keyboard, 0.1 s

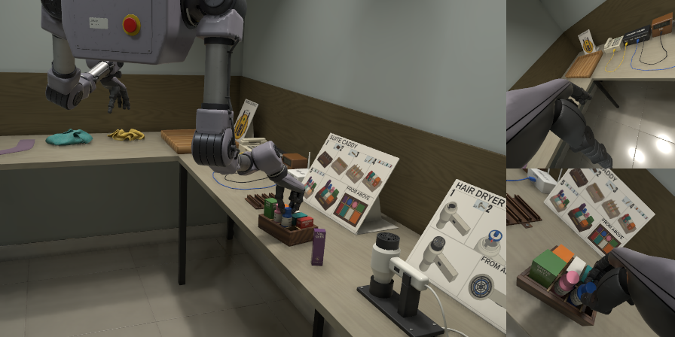R 142 564 1508, 1 100 -1, 83 0 56, 16, tips 16 32 124, 22 62 125, 5 62 125, -12 43 56, -28 40 50. L -525 341 1970, 0 100 0, -31 0 -95, 96, tips 15 12 123, 26 -105 124, 5 -106 125, -16 -106 122, -40 -102 103. Base. Camera 668, 1 28 96, 100 -5 0

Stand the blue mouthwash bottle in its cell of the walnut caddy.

R> x15 thumb -2 -15 9 index 0 7 3 middle 0 10 6
